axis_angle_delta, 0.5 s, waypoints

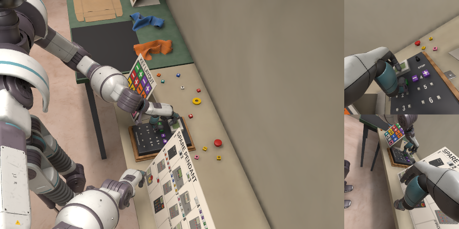R 310 -293 876, 4 5 -100, 58 81 6, 70, tips 21 13 153, 30 103 155, 6 104 155. L 522 35 836, 18 2 -98, -98 -10 -18, 13, tips 25 -35 135, 26 -81 135, 9 -54 93. Base. Camera 275 -1005 2094, 17 65 -74, 97 -24 1

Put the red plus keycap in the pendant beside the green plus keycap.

right position: 0.0 0.0 0.1; rotation: 0.19 -0.98 -0.09 0.1; thumb: 0.0 0.0 0.0; index: 0.0 0.0 0.0; middle: 0.0 0.0 0.0
left position: 4.6 0.4 7.9; rotation: 0.00 -0.16 -0.99 34.5; gripper: 1.3; thumb: -0.1 0.1 -0.2; index: 0.0 0.0 0.0; middle: 0.0 0.0 -0.1
base: 0.0 0.0 0.0
